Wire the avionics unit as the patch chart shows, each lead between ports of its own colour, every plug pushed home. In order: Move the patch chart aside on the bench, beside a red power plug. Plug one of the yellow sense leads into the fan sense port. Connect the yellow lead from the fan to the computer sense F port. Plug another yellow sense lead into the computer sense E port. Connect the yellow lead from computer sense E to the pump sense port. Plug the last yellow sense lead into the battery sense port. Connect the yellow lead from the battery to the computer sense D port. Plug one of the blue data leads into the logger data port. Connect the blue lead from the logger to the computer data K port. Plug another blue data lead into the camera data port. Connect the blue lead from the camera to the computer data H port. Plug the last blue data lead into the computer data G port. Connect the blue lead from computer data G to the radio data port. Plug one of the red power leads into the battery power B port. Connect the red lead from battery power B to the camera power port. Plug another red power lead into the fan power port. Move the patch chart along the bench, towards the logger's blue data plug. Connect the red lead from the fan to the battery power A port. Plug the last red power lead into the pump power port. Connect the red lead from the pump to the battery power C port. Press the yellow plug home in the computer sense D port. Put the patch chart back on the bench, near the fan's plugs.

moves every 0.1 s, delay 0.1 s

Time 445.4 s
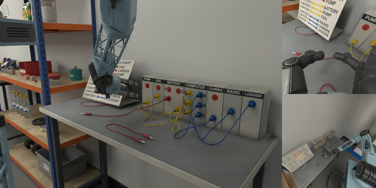C514 R459563531503549587600496499024t500475658i530623659m500523660r470625657e484457384

R486510509497480498500
R486510509497480498500
R486510509497480498500
R486511509498480497500
R485511509498481497500
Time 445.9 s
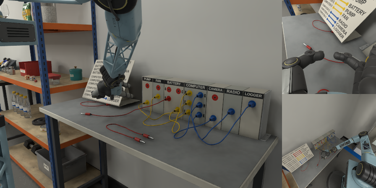C514 R450568535475554581594492534024t500475658i530623659m500523660r470625657e484465385

R485511509498481497500
R485510510499481497500
R485511510499480497500
R485511510499481497500
R485511510499481497500e505517527
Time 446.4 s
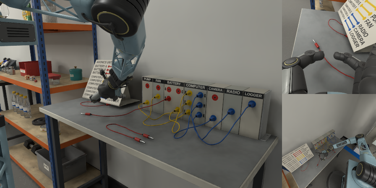C514 R442574539452557567576488564024t500475658i530623659m500523660r470625657e485477393

R485512509499481497500e505516530
R486512509500481497500e505514532
R485512509500481496500e505511535
R487514509500481496500
R491516507500481497500
